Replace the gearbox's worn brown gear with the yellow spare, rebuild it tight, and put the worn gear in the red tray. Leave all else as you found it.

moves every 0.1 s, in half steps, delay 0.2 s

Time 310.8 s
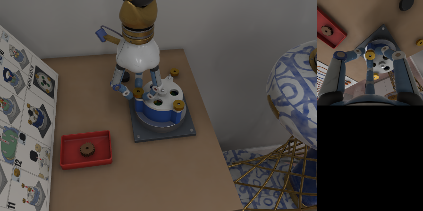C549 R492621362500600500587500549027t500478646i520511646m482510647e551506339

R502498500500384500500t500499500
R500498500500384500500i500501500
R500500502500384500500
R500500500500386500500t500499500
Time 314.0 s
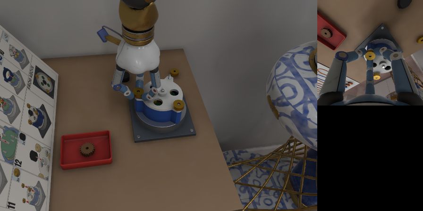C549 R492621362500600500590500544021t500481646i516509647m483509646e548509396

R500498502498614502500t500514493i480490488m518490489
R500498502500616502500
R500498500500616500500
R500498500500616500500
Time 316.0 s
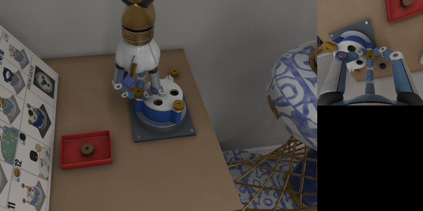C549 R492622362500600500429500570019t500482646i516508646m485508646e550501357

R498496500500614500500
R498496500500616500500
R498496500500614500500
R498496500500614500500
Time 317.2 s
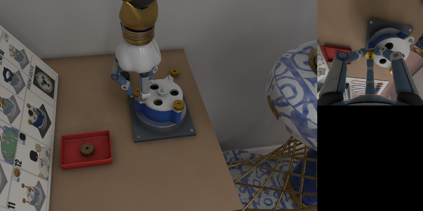C549 R492622362500600500596500472019t500483645i516508646m485509646e551509333

R500498500502408500500t500498499i501501499m499500499e499488518
R502498502500386500500t500498499i502501499m499501499
R502500502500384500500
R500500500500384500500t500499500i501500500m500501500
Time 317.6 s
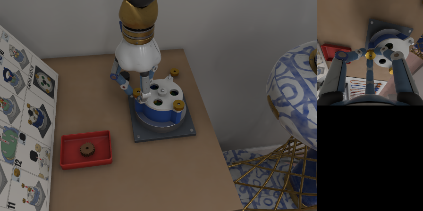C549 R492621362500600500599500485023t500481646i518510647m482509647e551509333

R500500500500386500500
R500500500500386500500
R500498500500384500500t500499501i501501500m499501500
R500498500500384502500m498501500
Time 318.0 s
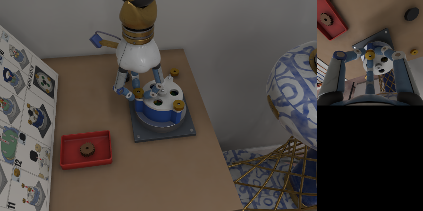C549 R492621362500600500566500575026t500479645i519510646m482511646e551505342

R500498500500386500500t500499501
R500500500500384500500t500499501m499500501
R500500500500384500500
R500500502500386500500t500499500
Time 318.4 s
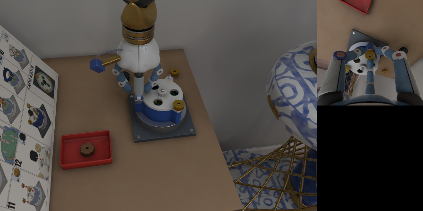C549 R492621362500600500493500600028t500478646i520511646m481511646e551502350

R500500500500386498500
R500498500500384498500
R500498500500386500500
R500500500500384500500m499500500
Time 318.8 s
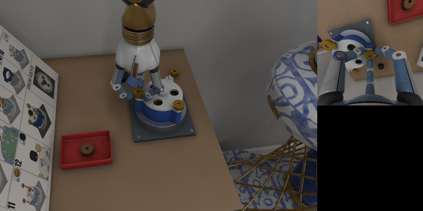C549 R492621362500600500412500547030t500477647i520511646m480511647e550501358

R500500500500384500500
R500500500500386500500
R500500500500384498500
R500500500502384498500
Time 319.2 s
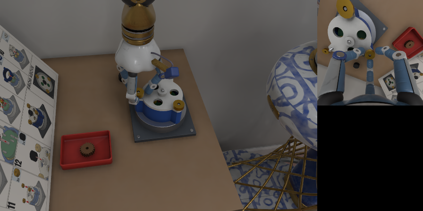C549 R492621362500600500408500461030t500477646i520511646m480511647e550500366

R500500500500384500500
R502500500500384500500
R502500500500386500500
R500500500500384498500
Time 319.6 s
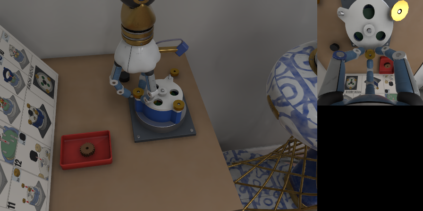C549 R492621362500600500474500404030t500477646i520511646m479511647e549501374

R500500500500386498500
R500500500500386500500
R500500500500386500500
R500502500500384500500
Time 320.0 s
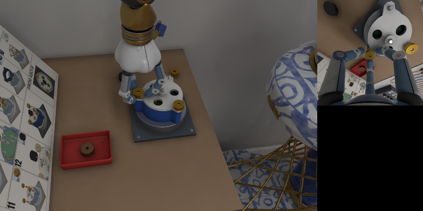C549 R492621362500600500559500419030t500477646i520511646m479511647e549503382

R500502500500384500500t500502500i498500500m503499499
R502500500500386498500t500505500i496498500m505498499
R502500502500394498500m505498500e496526547
R500500500500434500500t500505500i497498500m504498500
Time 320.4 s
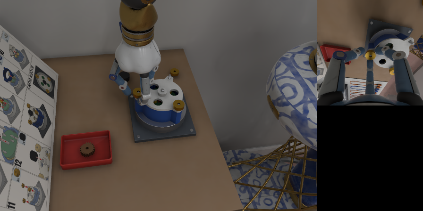C549 R492621361500600500600500495030t500477646i520511646m480511647e548506390

R500500500t500499500i496498500m504498500
R500500500500498500500t500501499i500500501m501499499
Rt500507497i492495496m508496496
Rt500512495i487492492m514492492
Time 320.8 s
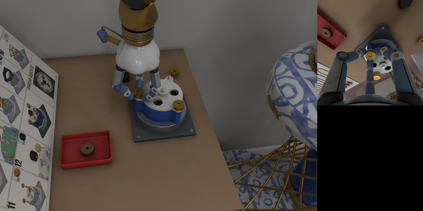C549 R492621361500600500589500545022t500481647i517510647m483509647e548509396

R500500500500508500500t500512495i486492492m516492492
R500500500500546500500m515492492
R500498502500588502500
R500498502500606502500i486492492m515492492
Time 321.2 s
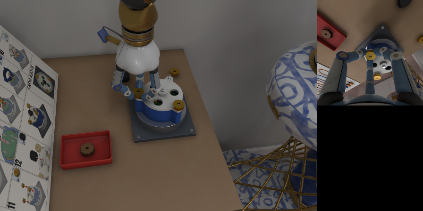C549 R492621361500600500592500538019t500483646i516509646m485508646e548509396

R500498500500608500500t500513494i484491491m517491491
R500498500500608500500t500514493i482490489m519490489
R500498502500608502500t500515493i481490489
R500498500500608502500
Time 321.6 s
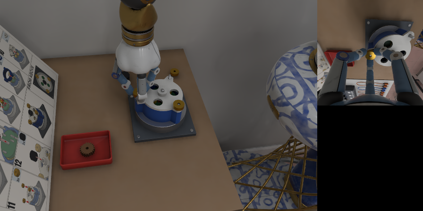C549 R492621361500600500595500470019t500483646i516509646m485508646e548506389

R502498500500610500500
R502498500500610500500
R500498500500608500500
R500498500500608500500
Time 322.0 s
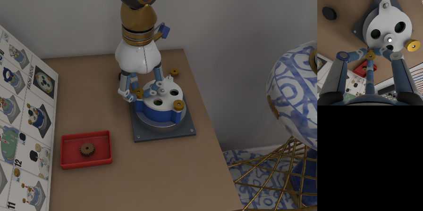C549 R492622362500600500531500405019t500483646i516509646m485508646e549503381

R500498500500608500500
R500498500500608500500
R500498498500608502500
R500498498500608502500
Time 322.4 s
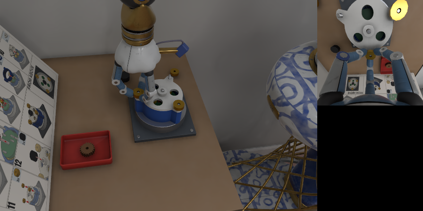C549 R492622362500600500450500413018t500483646i516509646m485508646e549501374

R500498500500610500500
R500498500500608500500
R498498498500606502500
R498498498500608502500t500515492i480491489m519491489
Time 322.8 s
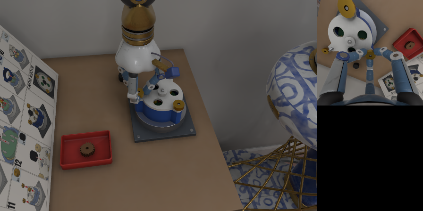C549 R492622362501600500402501480018t500483646i516509646m485508646e550500366

R498498500500606500500
R498498500500588500500
R498496500500568502500
R498496500500558502500
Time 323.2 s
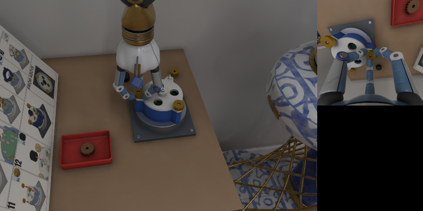C549 R493622362501600500417501556018t500483646i515509646m485508646e550501359

R498498500500558500500
R498498500500558500500
R498496500500556500500
R498496502500556500500
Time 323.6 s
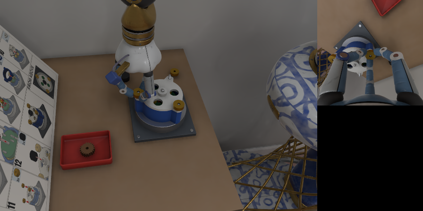C549 R493622362501600500447500585018t500483646i515509646m485508646e550501355

R498498502500556502500
R498498502500558502500
R496496503500558500500
R496496503500558500500
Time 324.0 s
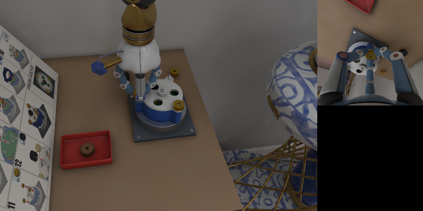C549 R493622362500600500494500600018t500483646i516509646m485508646e551502351

R498498502500558500500
R498498502500556500500
R498498502500558500500
R499498504500558500500i479494489m518487489
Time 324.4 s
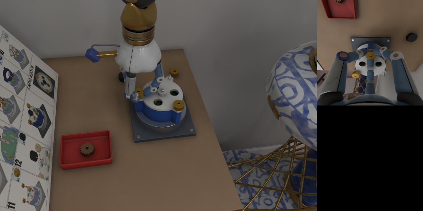C549 R492622362500600499533501594019t500483646i516508646m486510646e551503347

R500496502500558500500t500512494i482498492m515487491
R500498502502558500500t500510495i483501493m512486492
R502498502502558500500t500512494i481501492m513483490
R502498502500558500500t500513493i478501490m515481488
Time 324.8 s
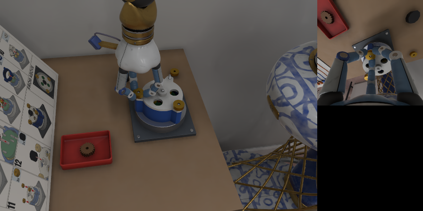C549 R492622362500600499574501567018t500484645i517505646m487514646e551505343

R502498502500558500500t500514493i477501489m516480487
R502498502500558500500m515480487
R502498500500558500500i476502489m514479488
R502496500500558500500i476503490
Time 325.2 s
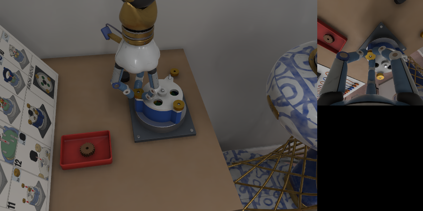C549 R492622362500600500596500528018t500484645i516505646m487513646e551506338

R502498500500556500500i475505489m513477488
R502498500500542500500
R502496500500528498500t501514493m512475487
R500500500500496500500
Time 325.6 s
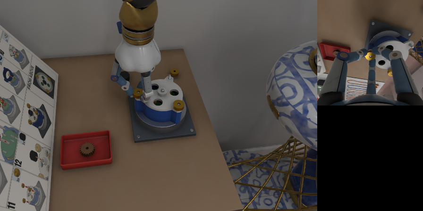C549 R492622362499600500599501487018t500484645i516504646m488514646e551509335

Rt501514493i476505489m511473487
hold
hold
hold
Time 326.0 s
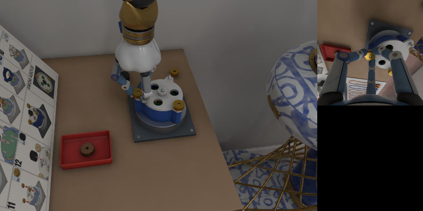C549 R492622363499600500599501487018t500484645i516504645m487514646e551509334

Rt501511494i481502492m512479489
R500494498500502498500t500504498i493500498m505493497
R500476500500498498500t500499500i500501500m499500500
R502460502500488500500t500499500i500501500
R511456516500454502500t500498500i501501500m499500500
R520466533500420500500t500493500i506505500m493502500
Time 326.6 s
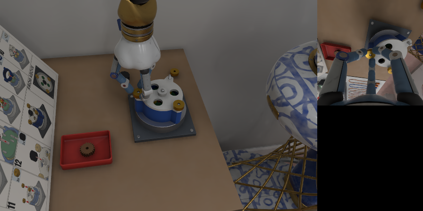C549 R492619362500600500599500489019t500484645i516505646m486514646e552508335

R526476546500404500500t500493501i506507501m493501500
R531484551502400500500t500494501m494499500
R534492555502396500500i502504501
R534500555500394500500m498499500
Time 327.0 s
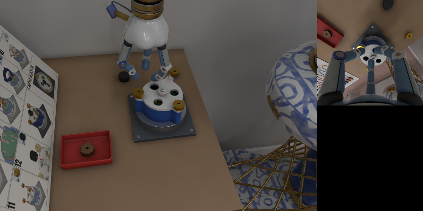C549 R497612370499600500587501548031t500477646i521510646m480515646e556500343

R532506555500396500500t500499500
R532510555502396500500
R532516553502396500500
R531520551500396500500
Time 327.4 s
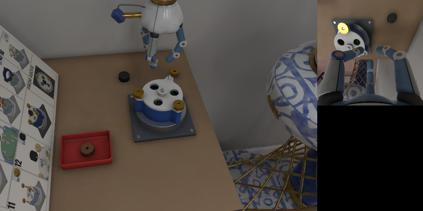C549 R504612383499600500525500597035t500474646i522512647m478513646e559494356

R529528548500398498500
R528534546502396500500
R526542542502394500500
R523546539500396500500
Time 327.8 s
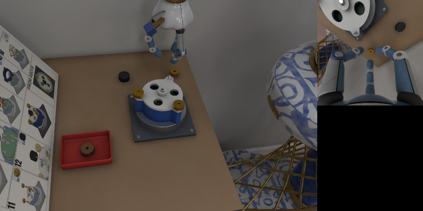C549 R510617392500600500457500590035t500474646i522512647m478513646e559492369

R518550531500398500500
R515548526500406500500
R511538516500428500500
R506524509500454500500
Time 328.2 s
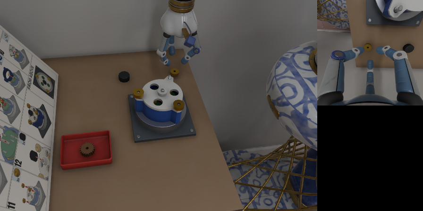C549 R516629401500600500403500522035t500474646i522512647m478513646e557496382

R503512504500478500500
hold
hold
hold
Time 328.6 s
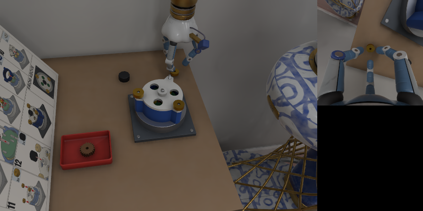C549 R517633403500600499400500492035t500474646i522512647m478513646e555499388

hold
R500514498502500500500
R499528496
R500530498
R500526500
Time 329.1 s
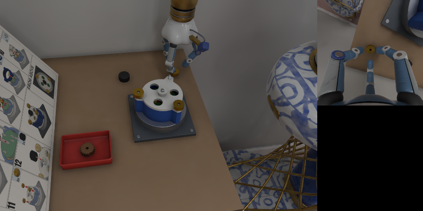C549 R517636403500600500400500492035t500474646i522512647m478513646e554500388

R500520500
R498514500
R500508500
hold
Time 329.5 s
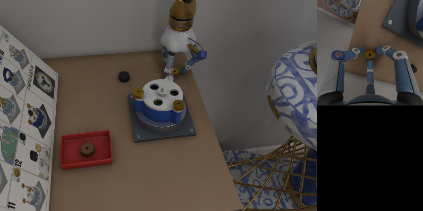C549 R517641403500600500400500492035t500474646i522512647m478513646e550504389

hold
Rt500502500i497499500m502499500
Rt500504500i496498500m504497500
Rt500504500i495498500
Rt500504500i496497500m504497500
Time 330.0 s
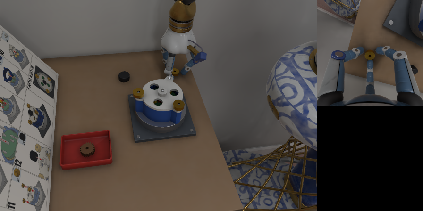C549 R517642403500600500400500492033t500475646i521512647m479513646e549505389

Rt500504500i496497500m504498500
Rt500504500i495497500m504498500
Rt500502500i495497500m501500500
Rt500503498i495497497m505497497
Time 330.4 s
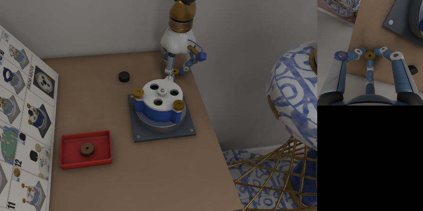C549 R517642403500600500400500492022t500480647i516509647m483510647e549505389

Rt500507497i490494494m510494495
Rt500507497
Ri491495495
Rt500507497
hold
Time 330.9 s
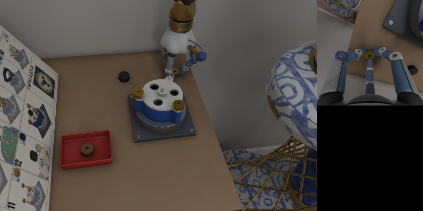C549 R517642403500600500400500492020t500481646i515508646m484509646e549505389

hold
R500482500500486500500t500508496i491494495m510495495
R500464500500468500500
R502458498500438500500i490494495m511494495
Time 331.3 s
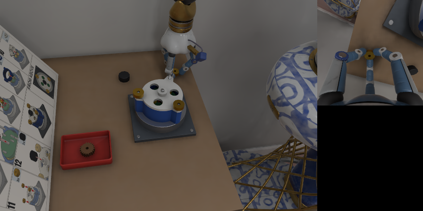C549 R517641403500600500400500491020t500481646i514508646m484509646e549505389

R499458494500410498500t500509496i489493493m512493494
R498458490500400498500t500510496i488492493m513493494
R498460486500398500500
R497462482500398500500
